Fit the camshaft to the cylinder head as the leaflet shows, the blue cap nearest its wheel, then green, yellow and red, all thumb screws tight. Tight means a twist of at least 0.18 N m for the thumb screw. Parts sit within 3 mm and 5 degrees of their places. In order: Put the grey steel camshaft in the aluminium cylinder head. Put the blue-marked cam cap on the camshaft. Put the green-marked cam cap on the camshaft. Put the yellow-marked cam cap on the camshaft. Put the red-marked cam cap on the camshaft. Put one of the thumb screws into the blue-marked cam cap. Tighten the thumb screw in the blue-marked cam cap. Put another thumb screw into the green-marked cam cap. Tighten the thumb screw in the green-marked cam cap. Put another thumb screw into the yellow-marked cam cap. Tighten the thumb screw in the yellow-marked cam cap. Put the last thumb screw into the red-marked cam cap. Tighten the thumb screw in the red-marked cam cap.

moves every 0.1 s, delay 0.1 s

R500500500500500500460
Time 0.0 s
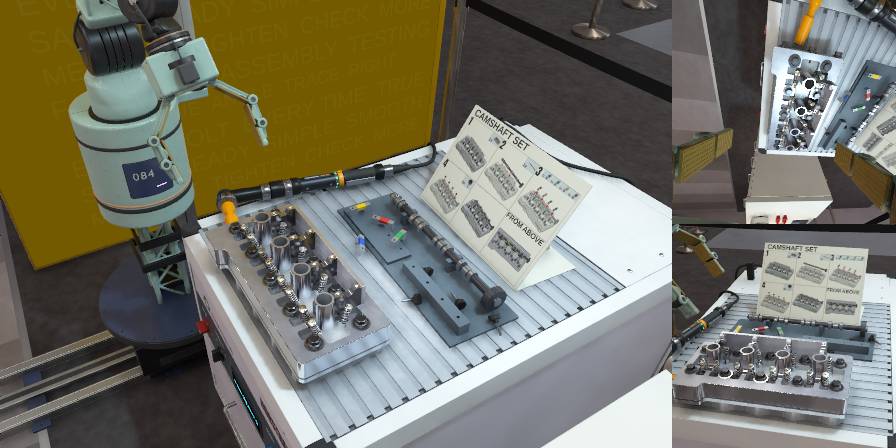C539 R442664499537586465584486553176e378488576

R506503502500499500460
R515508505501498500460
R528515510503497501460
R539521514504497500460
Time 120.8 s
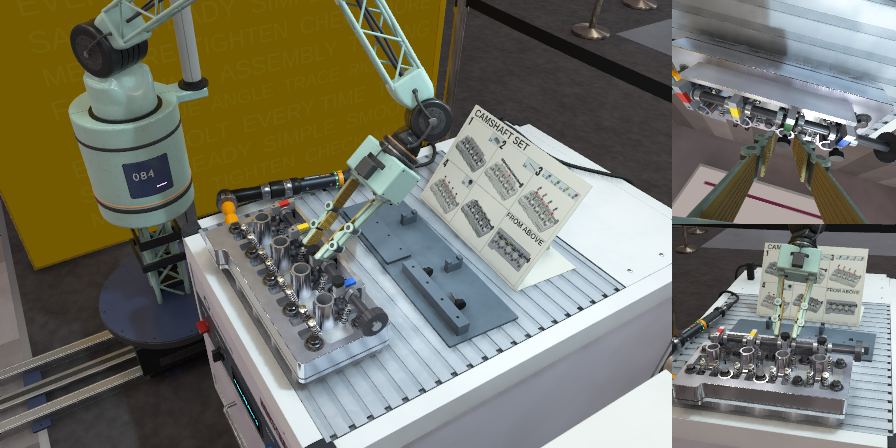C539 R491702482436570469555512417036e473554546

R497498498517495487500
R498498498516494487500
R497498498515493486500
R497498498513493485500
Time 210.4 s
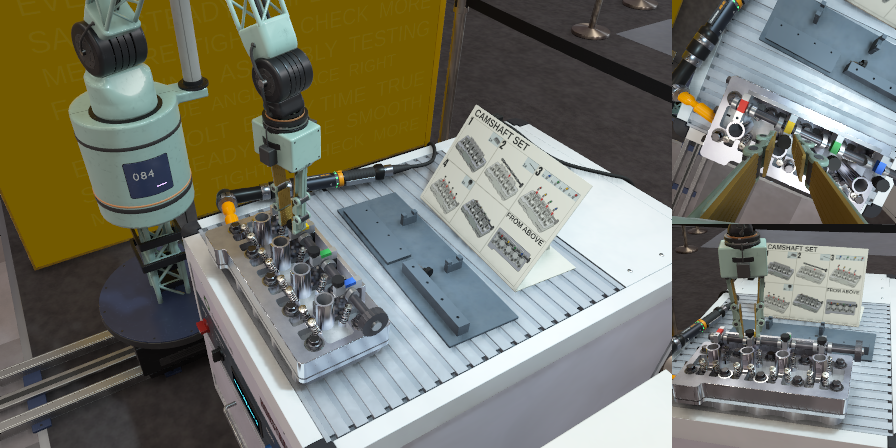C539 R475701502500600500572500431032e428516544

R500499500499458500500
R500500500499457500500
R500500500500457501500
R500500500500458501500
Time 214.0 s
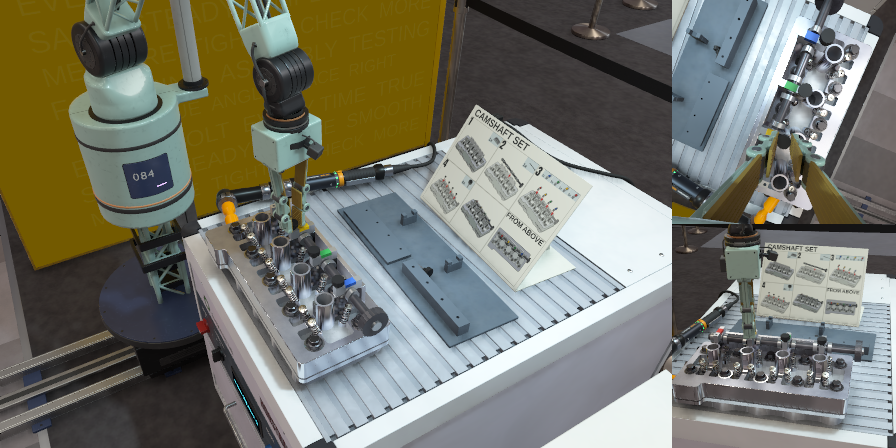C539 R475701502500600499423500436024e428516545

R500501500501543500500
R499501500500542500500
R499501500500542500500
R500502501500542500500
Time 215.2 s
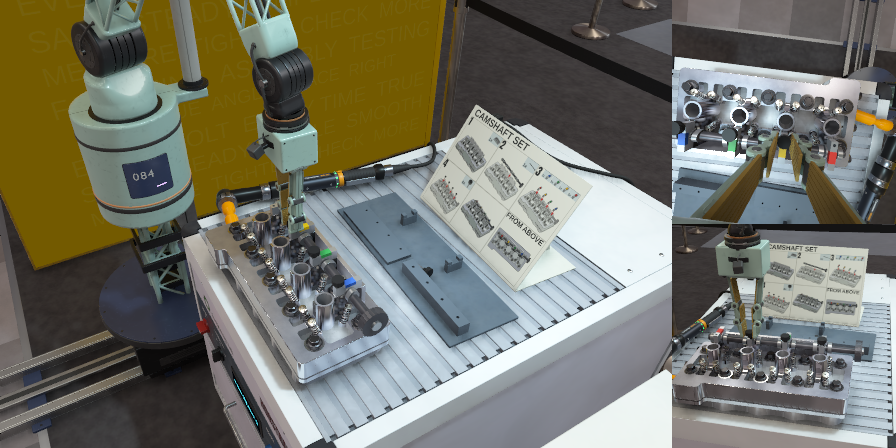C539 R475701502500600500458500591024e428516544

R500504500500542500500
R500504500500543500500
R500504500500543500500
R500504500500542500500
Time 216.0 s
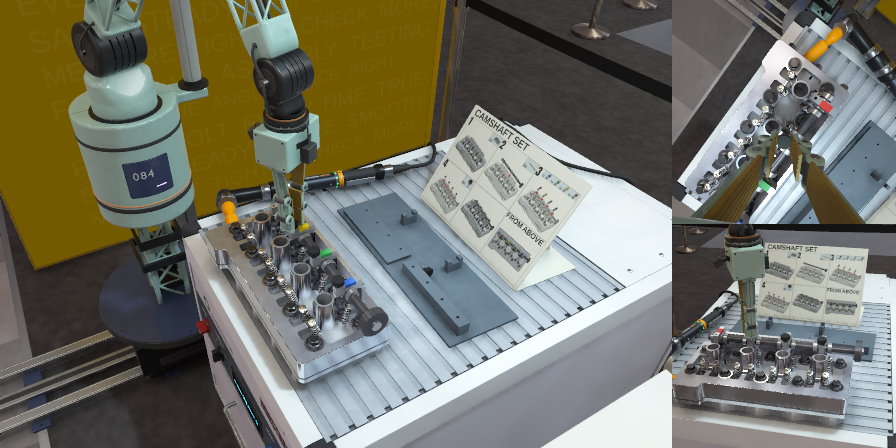C539 R475701502500600500552500585024e428516544

R500504500500500500510
R500504500500499500508
hold
hold
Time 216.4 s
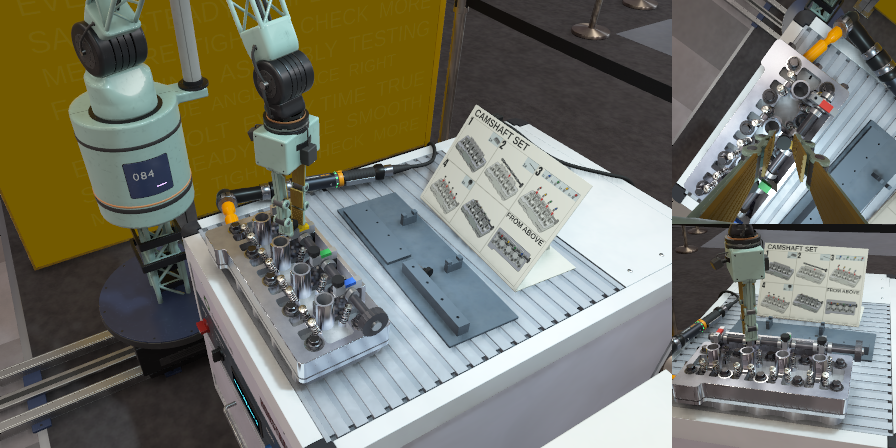C539 R475702502500600500552500585034e429517544

hold
R500499500500489500500
R500499500500473500500
R500499500500462500500
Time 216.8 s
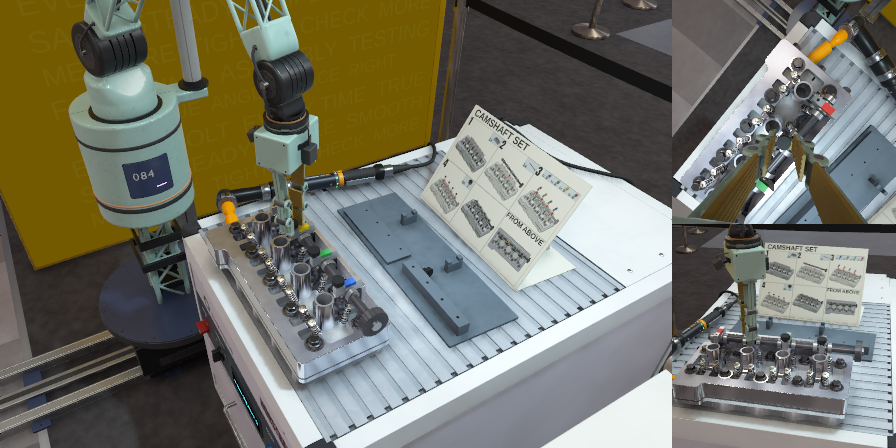C539 R475702502500600500547500588032e429517544

R500500500500458500500
R500500500500457500500
R500500500500457500500
R500500500500458500500
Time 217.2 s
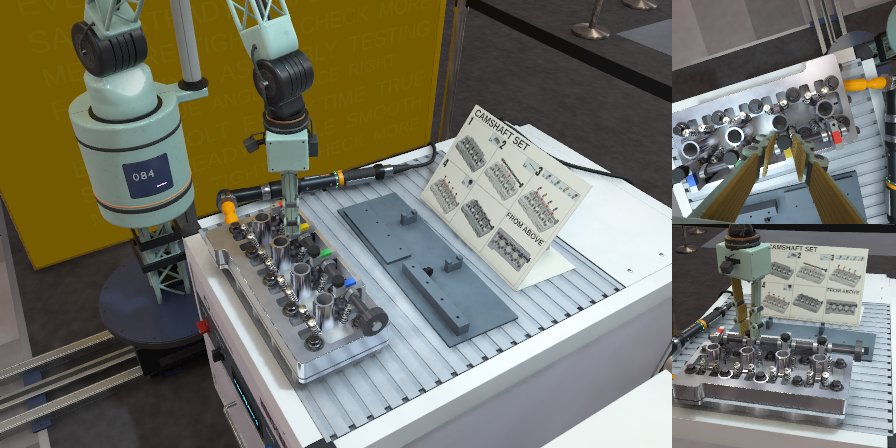C539 R475702502500600500484500599032e429517544

R500500500500458500500
R500500500500458500500
R500500500500457500500
R500499500500457500500
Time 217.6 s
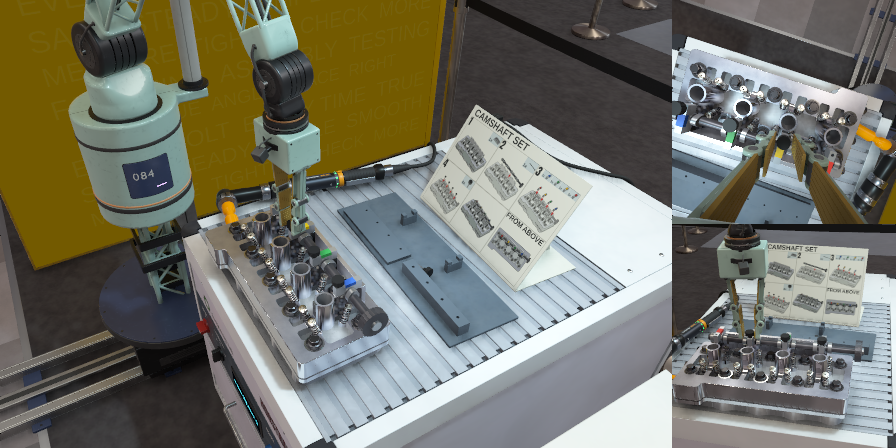C539 R475702502500600500436500577032e429517544

R500499500500458500500
R500500500500458500500
R500500500500458501500
R500500500500458501500
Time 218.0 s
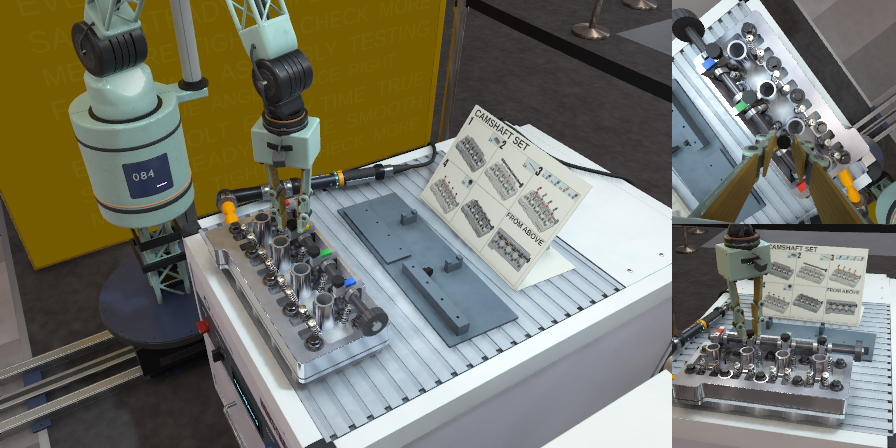C539 R475701502500600500402500519032e428516544

R500500500500458500500
R500500500500457500500
R500500500500457500500
R500499500500458500500
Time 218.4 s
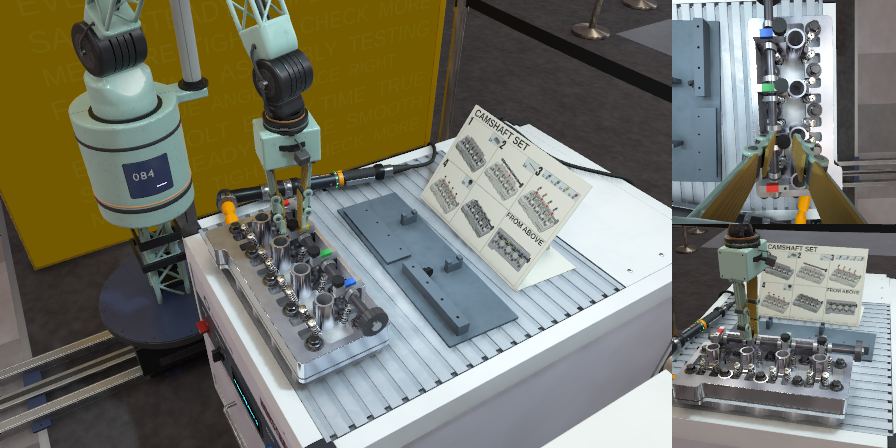C539 R475701502500600500409500459032e428516544

R500500500500458500500
R500499500500458500500
R500500500500458500500
R500500500500458500500
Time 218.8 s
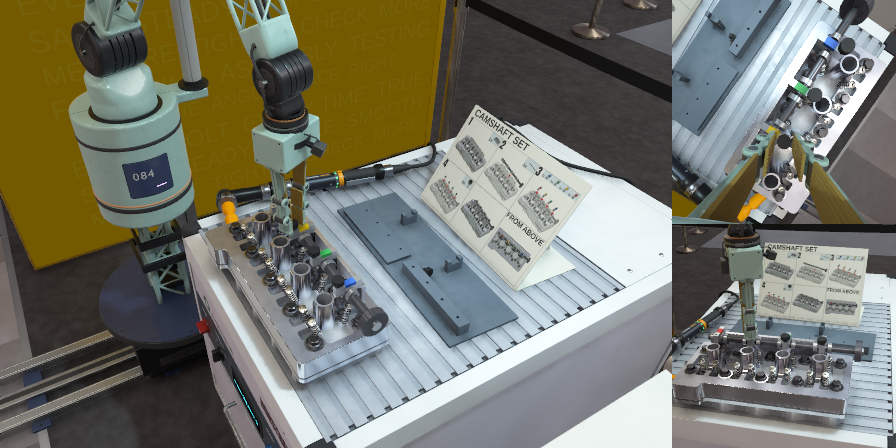C539 R475701502500600500449500414032e428516544

R500500500500458500500
R500500500500458501500
R500499500500458500500
R500500500500457500500
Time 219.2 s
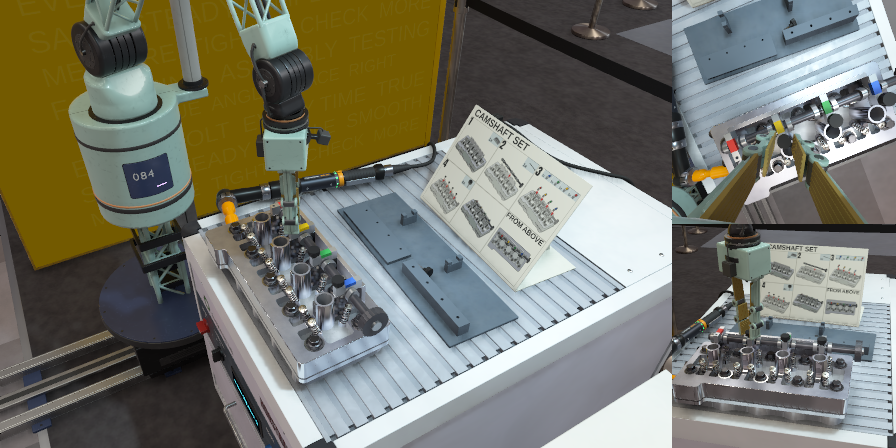C539 R475701502500600500499500400032e428516544

R499500500500457500500
R500500500500458500500
R500500500500458500500
R500499500500458500500
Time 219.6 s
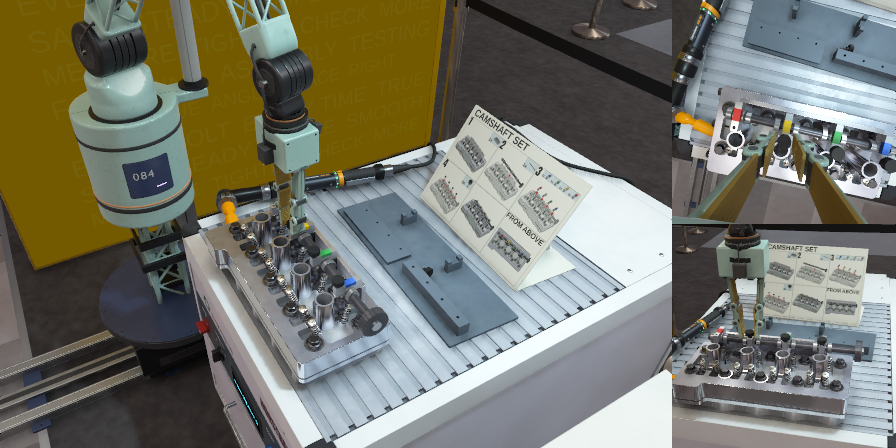C539 R475701502500600500563500422032e428516544

R500500500500458500500
R500499500500458500500
R500500500500458500500
R500500500500457500500
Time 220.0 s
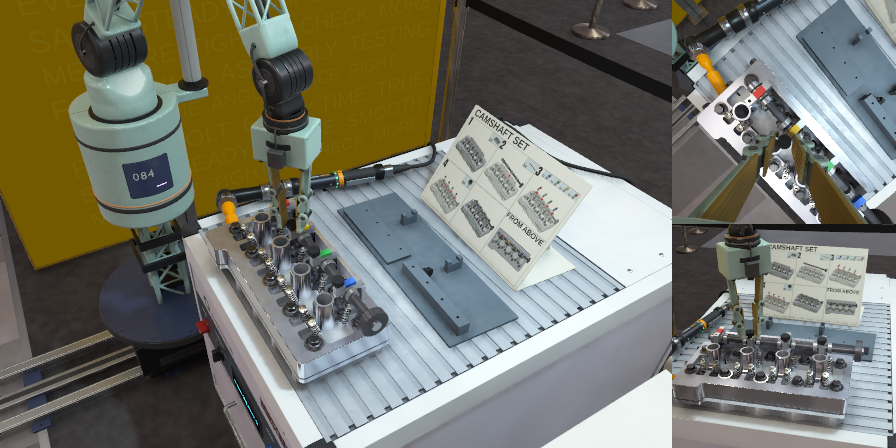C539 R475701502500600500594500465032e428516544

R500500500500457500500
R500500500500458500500
R500499500500463500500
R500500500500478500500
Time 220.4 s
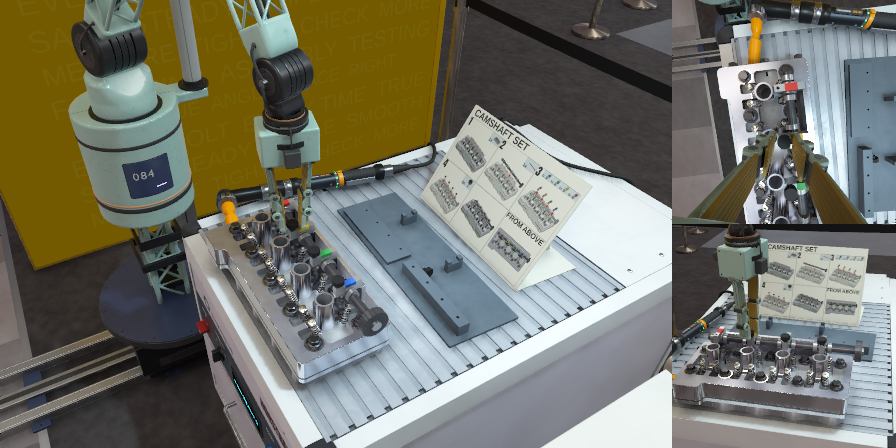C539 R475701502500600500595500532032e428516544

hold
hold
R500500500500501500468
hold
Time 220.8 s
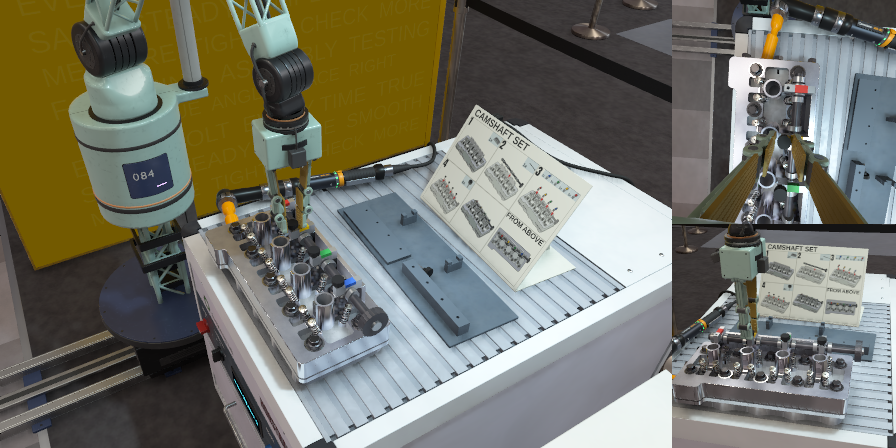C539 R475701502500600500590500544032e428516544

hold
hold
hold
hold
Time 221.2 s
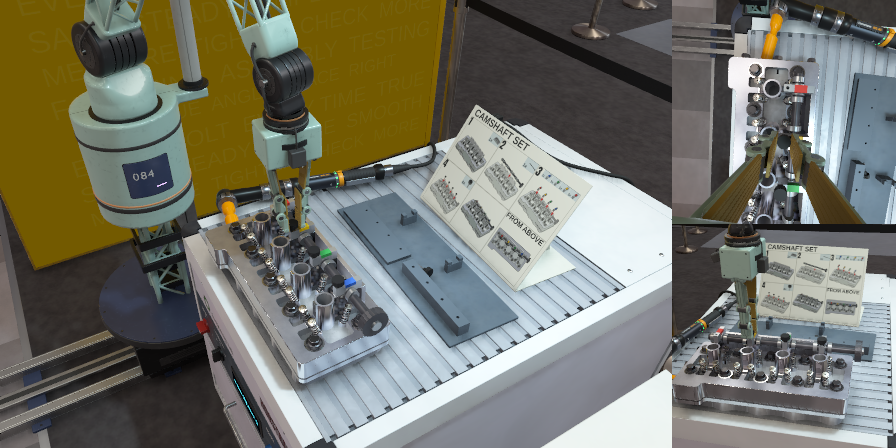C539 R475701502500600500590500543024e428516544

R500500500500505500500
R500500500500520500500
R500500500500534500500
R500500500500541500500
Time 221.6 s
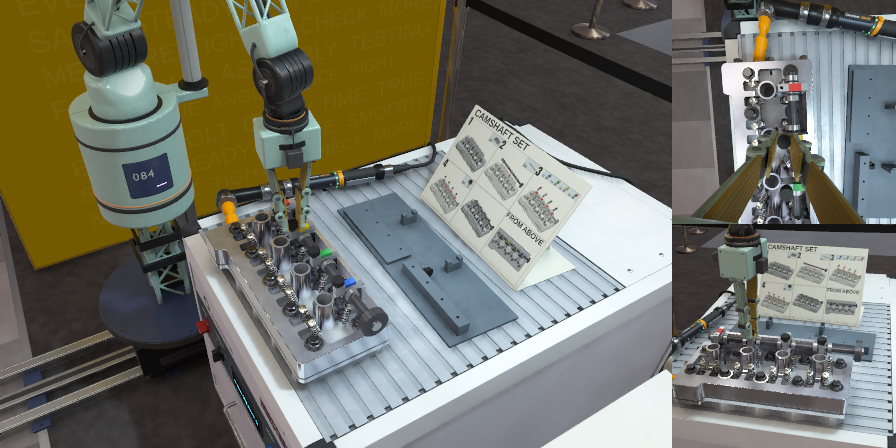C539 R475701502500600500594500533024e428516544

R500500500500543500500
R500500500500543500500
R500500500500542500500
R499500500500542500500
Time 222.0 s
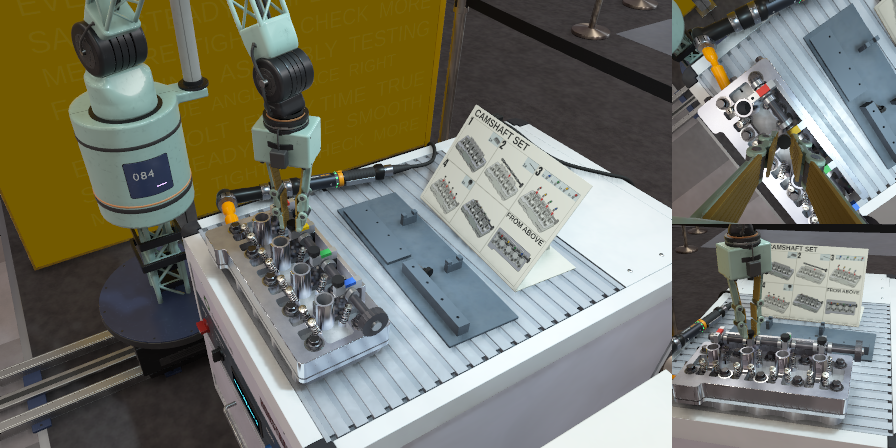C539 R475701502500600500596500473024e428516544

R499500500500542500500
R499500500500543500500
R499500500500543500500
R499500500500542500500
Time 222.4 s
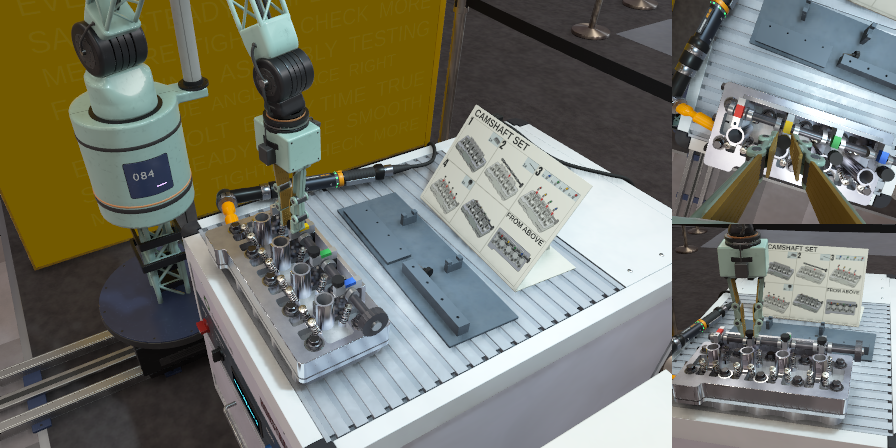C539 R475701502500600500564500423024e428516544

R499500500500542500500
R499499500500542500500
R499499500500543500500
R499499500500543500500
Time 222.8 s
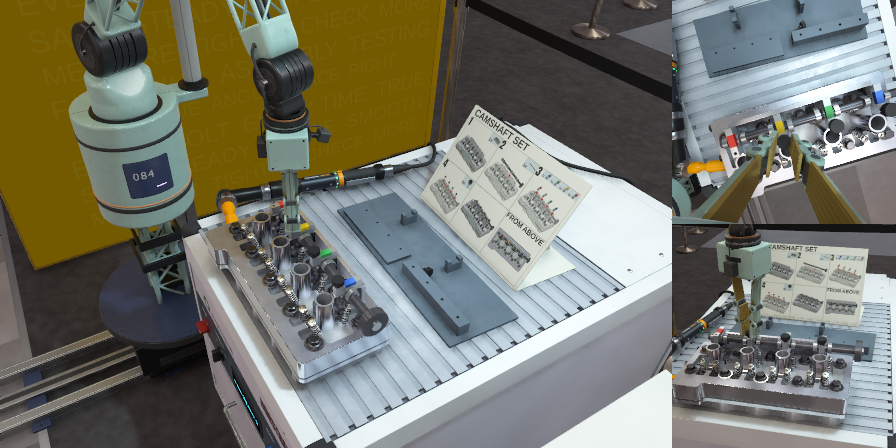C539 R475701502500600500501500400024e428516544

R499499501500542500500
R499499501500542500500
R499499501500542500500
R499499501500543500500
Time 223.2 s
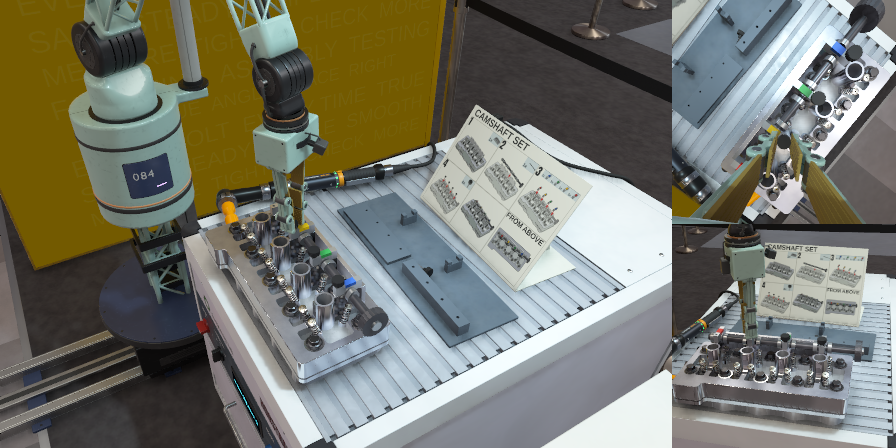C539 R475701502500600500443500418024e428516544

R499500501500543500500
R499500501500542500500
R499500501500542500500
R499501501501542500500
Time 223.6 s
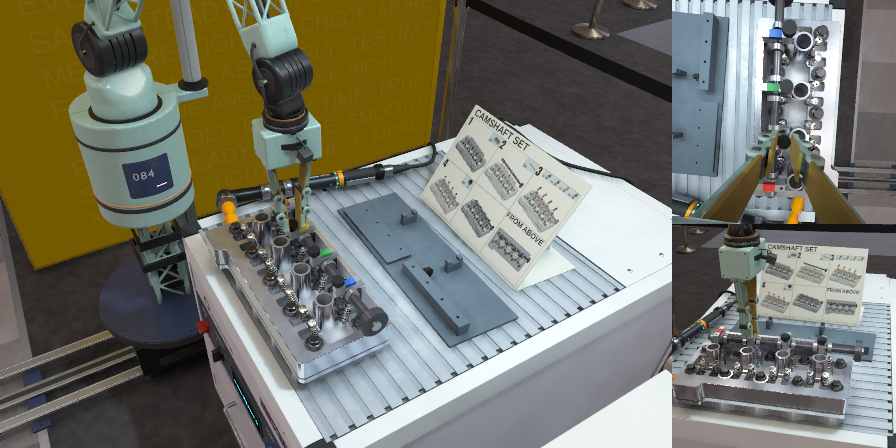C539 R475701502500600499406500465024e428516545

R499501501501542500500
R500501501501542500500
R500502501500543500500
R500502501500543500500
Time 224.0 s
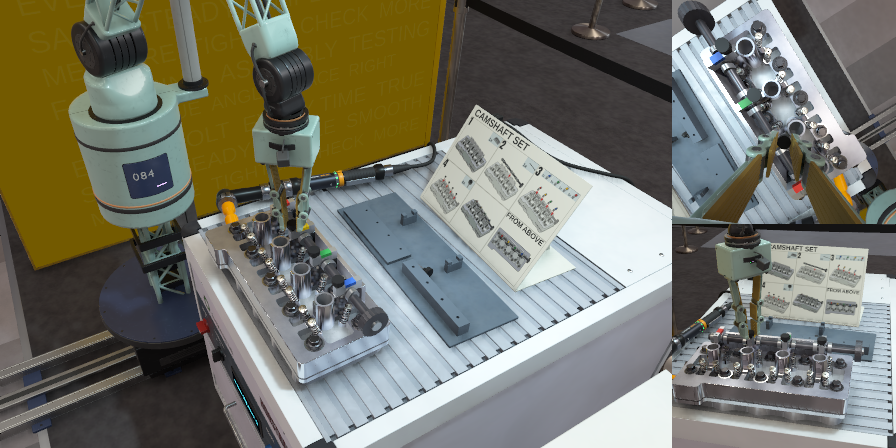C539 R475701502500600500403500525024e428516544

R500503501500542500500
R500503501500542500500
R500503501500542499500
R500504501500542499500
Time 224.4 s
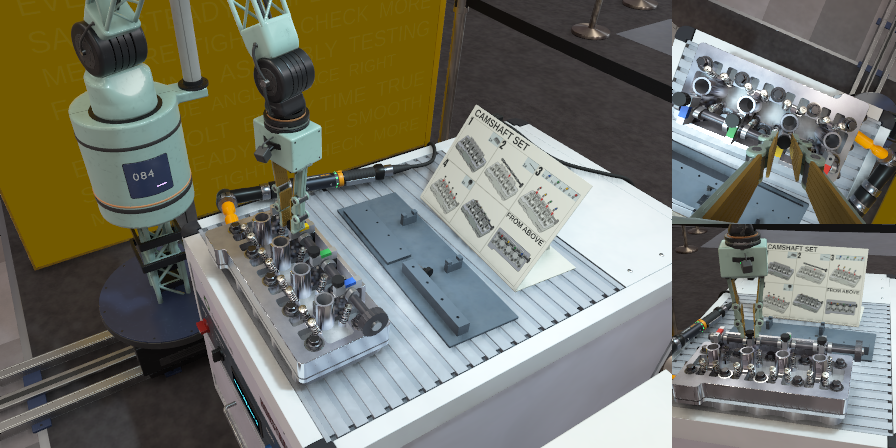C539 R475701502499600499435500576024e429516545

R500504500500542499500
R500503500500543500500
R500503500500543500500
R500503501500542500500
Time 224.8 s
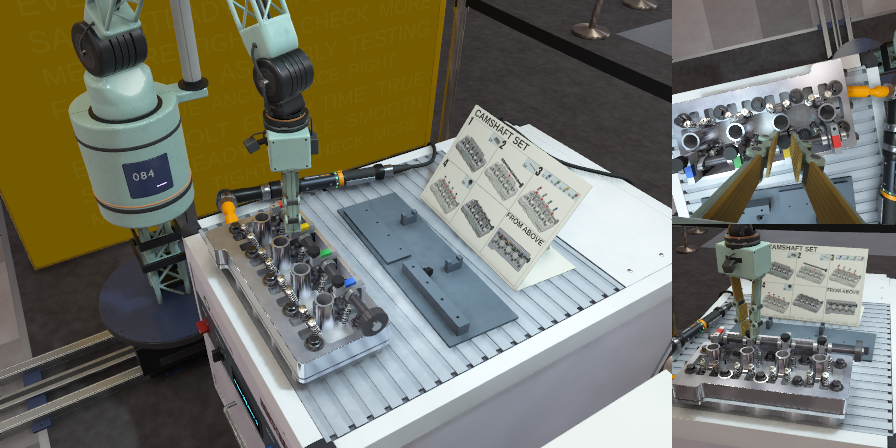C539 R475701502500600499491501600024e428516544

R500503500500542500500
R500503500500541499500
R500503500500529499500
hold
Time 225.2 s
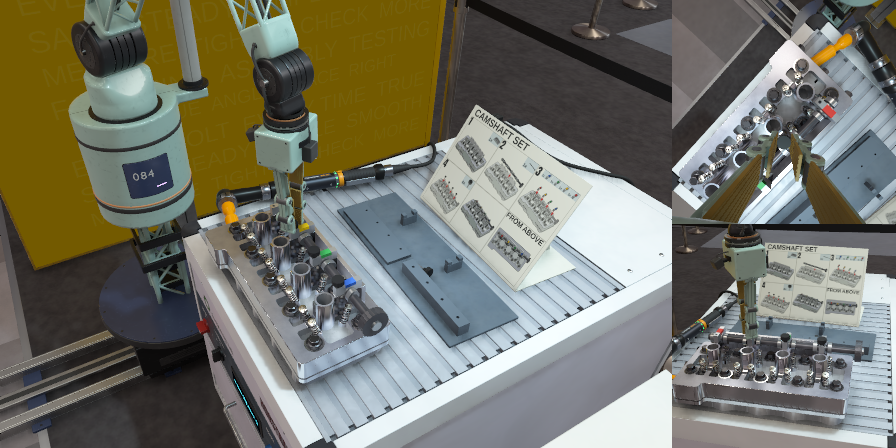C539 R475701502500600499548500588024e428516544

hold
hold
R500503500500500501510
R500503500500500501507
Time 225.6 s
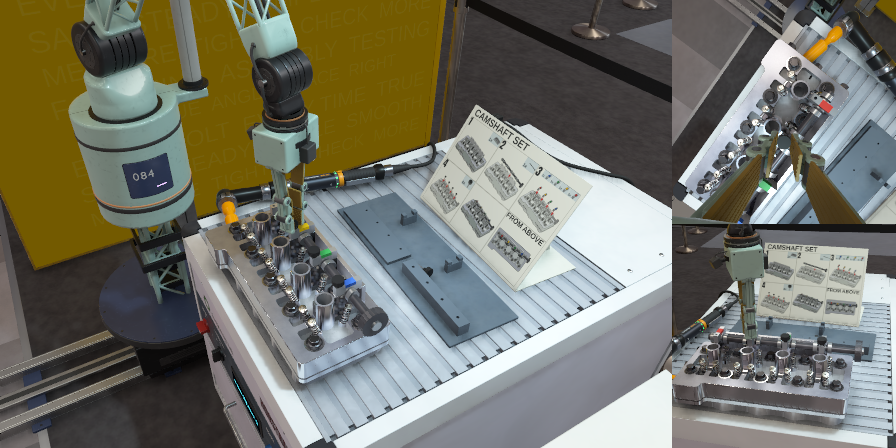C539 R475701502500600499552500585024e428516544

hold
hold
hold
hold
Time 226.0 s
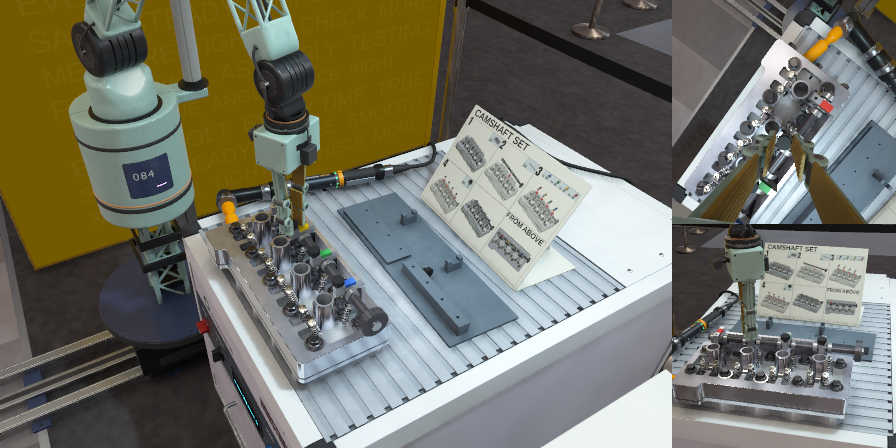C539 R475702502499600500552501585032e429517544

R500500500500493500500
R500500500500478500500
R500500500500464500500
R500500500500458500500
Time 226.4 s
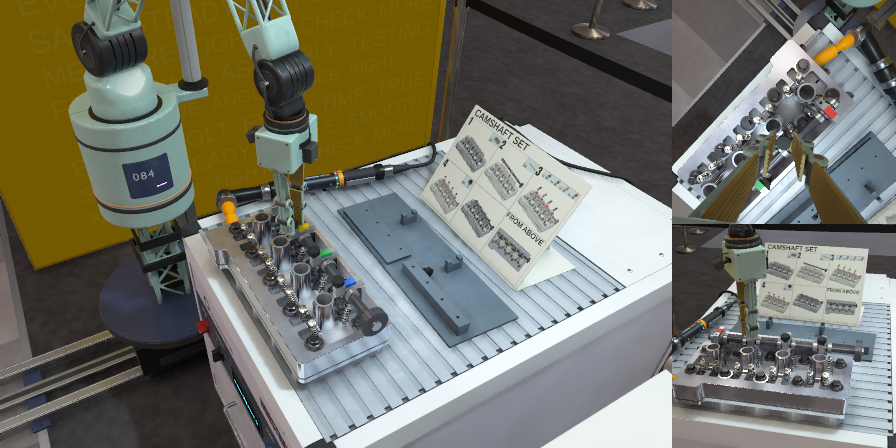C539 R475702502500600499534501594032e429517544

R500500500501457500500
R500499500501457500500
R500499499500457500500
R500499500500458500500
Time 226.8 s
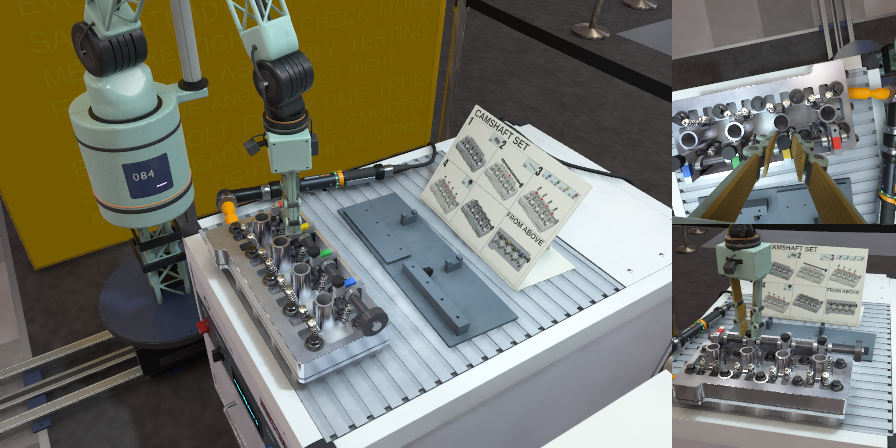C539 R475702502500600500474500596032e429517544

R500500500500458500500
R500500500500458500500
R500500500500458500500
R500500500500458500500
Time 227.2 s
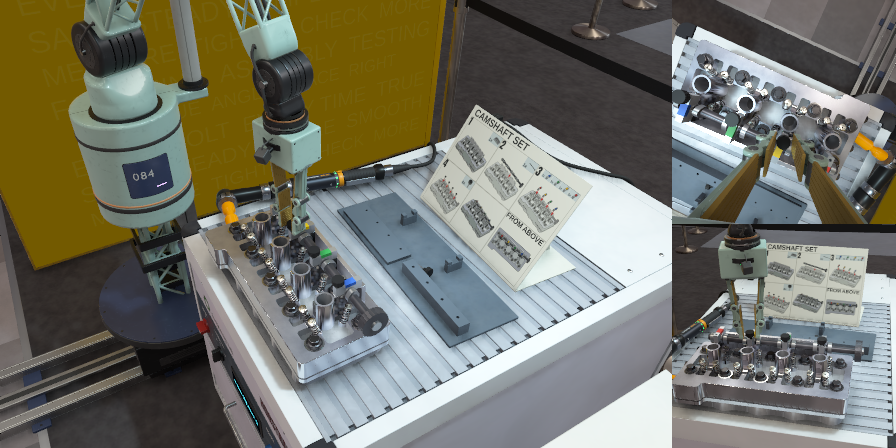C539 R475701502500600500423500564032e428516544

R500500500500457500500
R500500500500457500500
R500500500500458500500
R501500500500458500500
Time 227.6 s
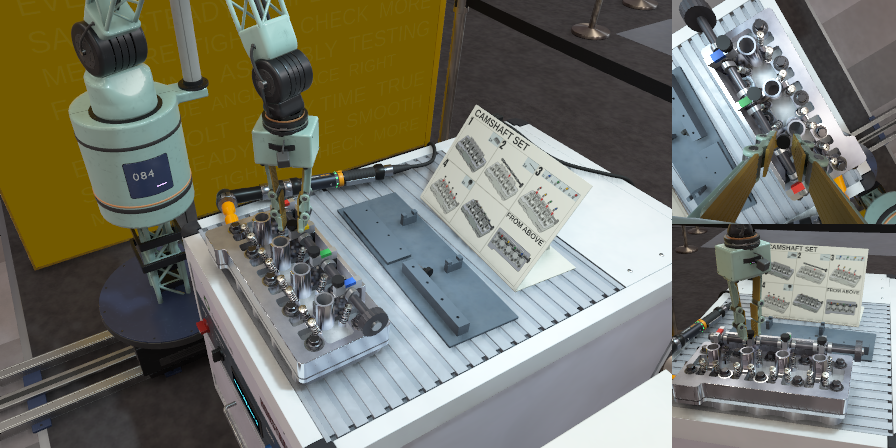C539 R475701502500600500400500508032e428516544

R500499500500458500500
R500499500500458501500
R500500500500458501500
R500500500500457500500
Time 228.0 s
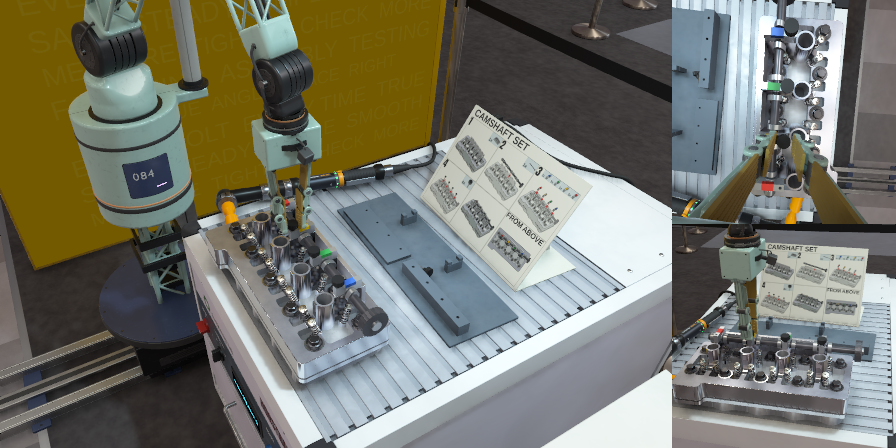C539 R475701502500600500413500450032e428516544

R500500500500457500500
R500499500500458500500
R500500501500458500500
R499500500500458500500
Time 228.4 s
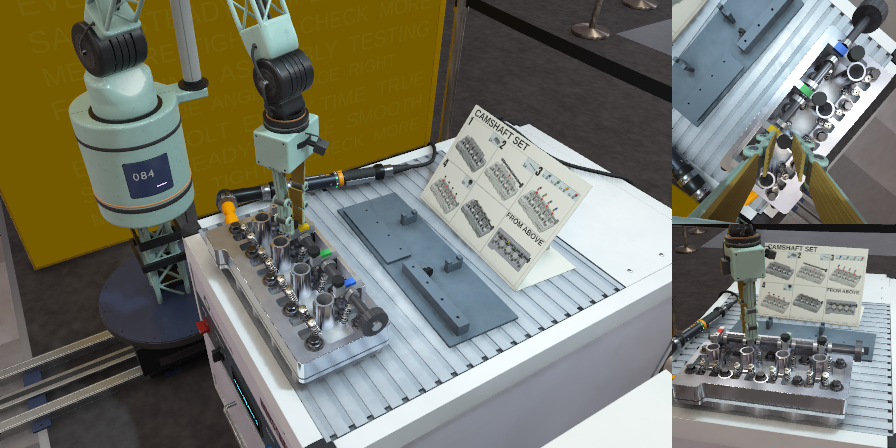C539 R475701502500600500458500409032e428516544

R500500500500458500500
R501500500500458500500
R500500500500457500500
R500499500500457500500
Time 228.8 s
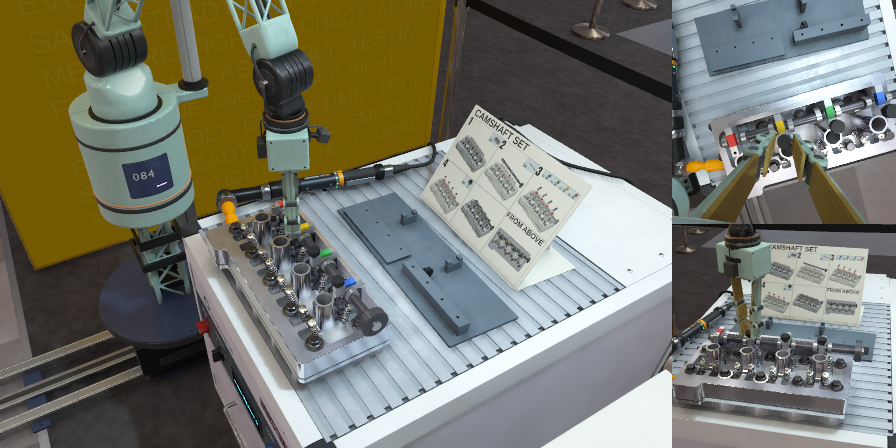C539 R475701502500600500517500402032e428516544

R500499500500458500500
R500500500500458500500
R500500500500458500500
R500500500500458500500
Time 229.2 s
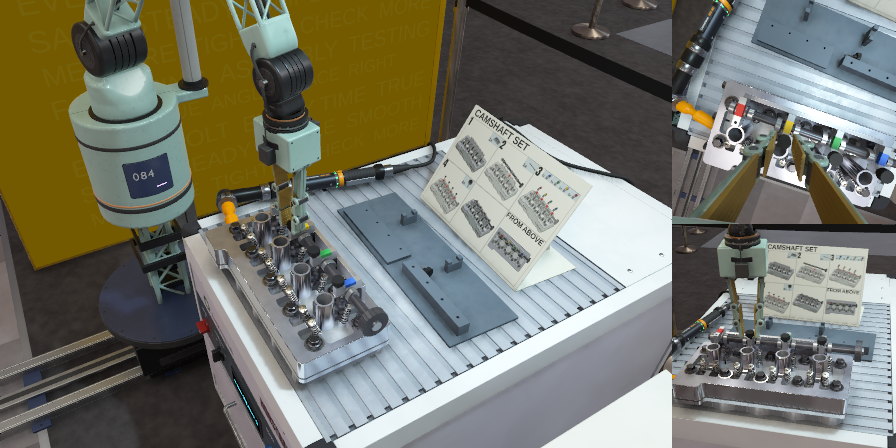C539 R475701502500600500571500430032e428516544

R500499500500458500500
R500500500500458500500
R500500500500457500500
R500500500500457500500
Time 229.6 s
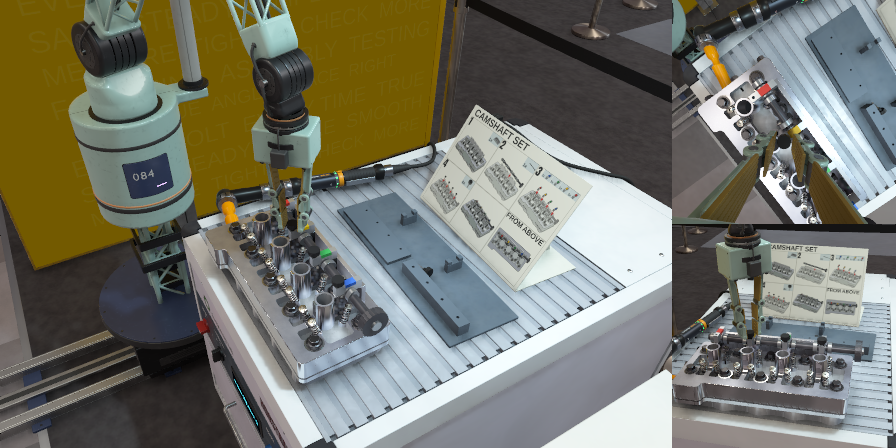C539 R475701502500600500597500475032e428516544

R500500500500458500500
R500500500500460500500
R500500500500473500500
R500500500500489500500
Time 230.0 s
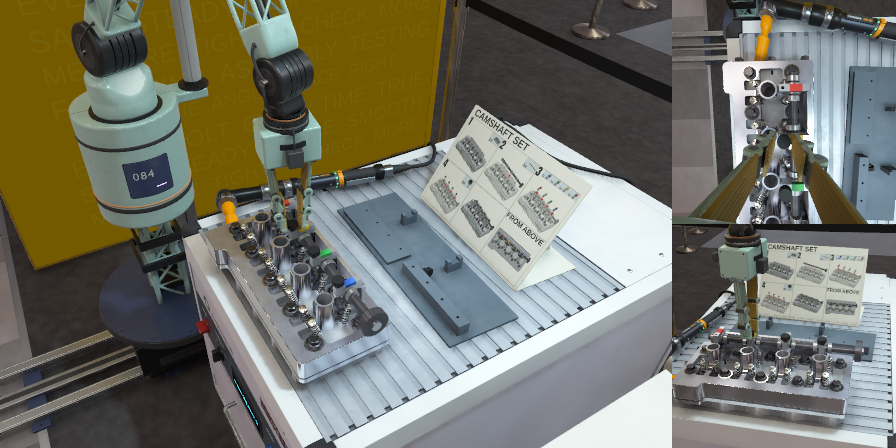C539 R475701502500600500592500540032e428516544

hold
R500500500500501500468
hold
hold
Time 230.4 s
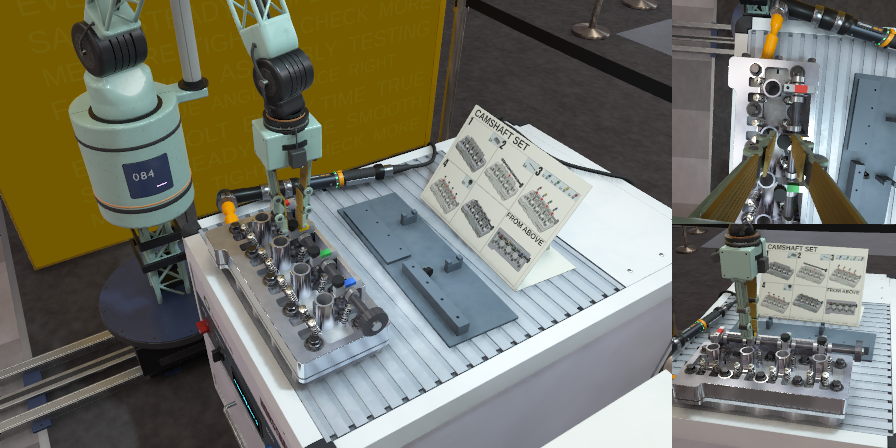C539 R475701502500600500590500544028e428516544

hold
R500500500500502500500
R500500500500515500500
R500500500500531500500
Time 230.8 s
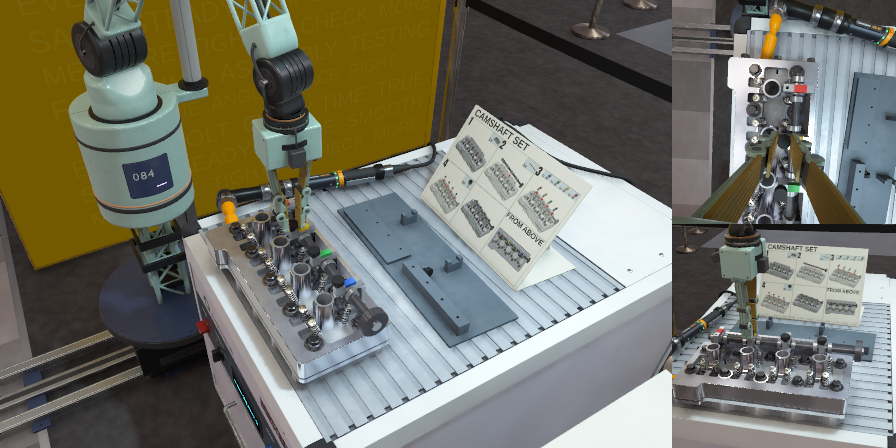C539 R475701502500600500591500541024e428516544

R500500500500541500500
R500500500500542500500
R500500500500542500500
R500499500500542500500
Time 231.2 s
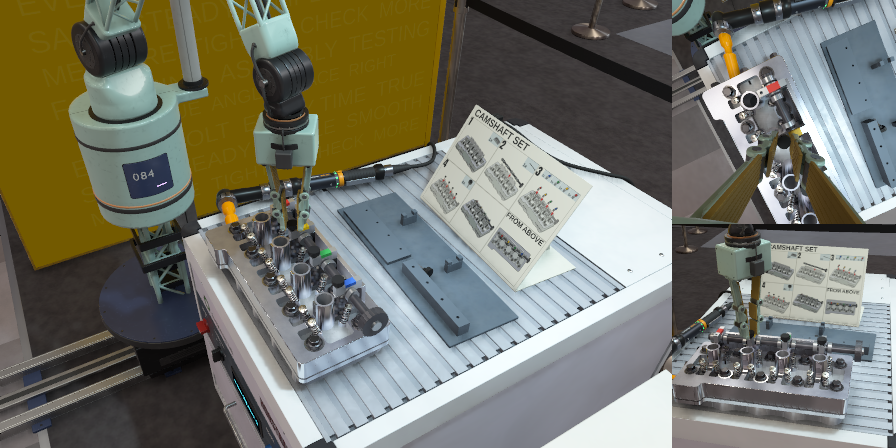C539 R475701502500600500599500486024e428516544

R500499500500542500500
R499499500500542500500
R499499500500543500500
R499499500500543500500
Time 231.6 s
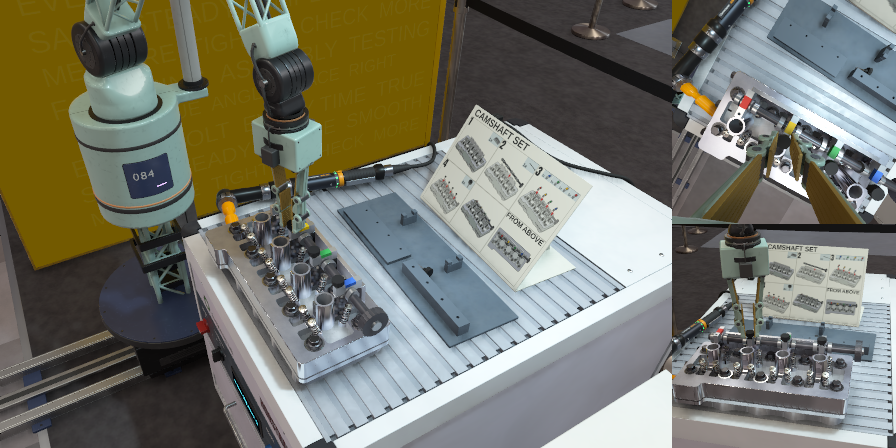C539 R475701502500600500573500432024e428516544

R499499500500542500500
R499499500500542500500
R499499500500543500500
R499499500500543500500
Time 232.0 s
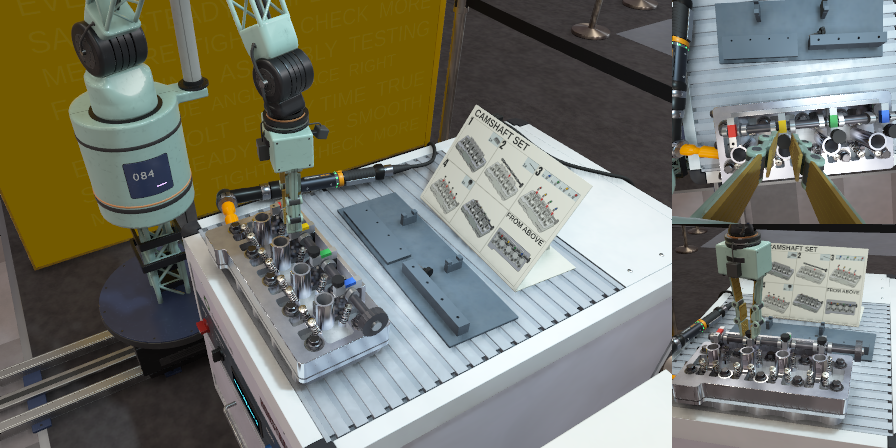C539 R475701502500600500520500402024e428516544

R499499500500542500500
R499499501500542500500
R499499501500542500500
R499499501500542500500
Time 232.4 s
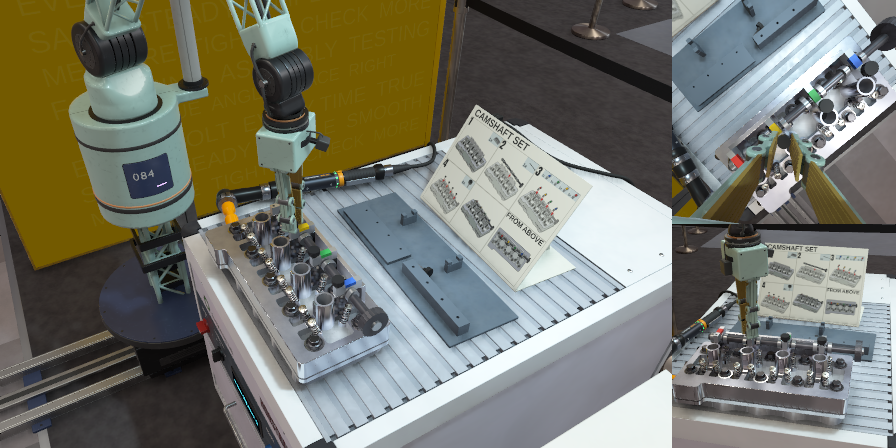C539 R475701502500600500460500408024e428516544

R499499500500542500500
R499499500500543500500
R499500501500543500500
R499500501500542500500
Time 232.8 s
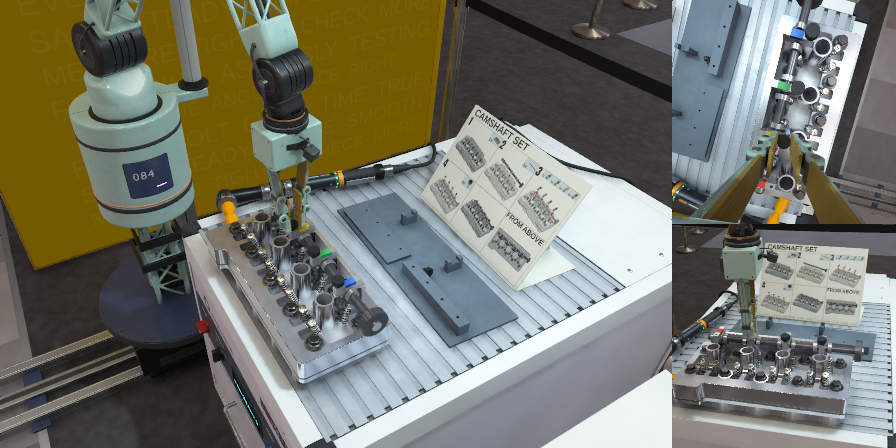C539 R475701502500600500419500441024e428516544

R499500501500542500500
R499501501500542500500
R500501501500542500500
R500501501501542500500
